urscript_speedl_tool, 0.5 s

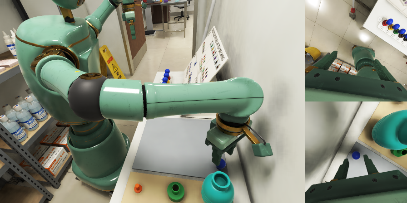R 155 417 265, 1 100 0, -84 1 -55, 45. L -137 240 972, 0 100 0, 10 0 -99, 110. Camera 489, -7 61 79, 99 11 0

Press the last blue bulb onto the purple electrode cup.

speedl(in_tool([-0.001, -0.003, 0.072, 0.00, 0.00, 0.00]), a=5) # right
rq_move(151) # right
speedl(in_tool([0.000, 0.000, 0.000, 0.00, 0.00, 0.00]), a=5) # left
rq_move(0) # left
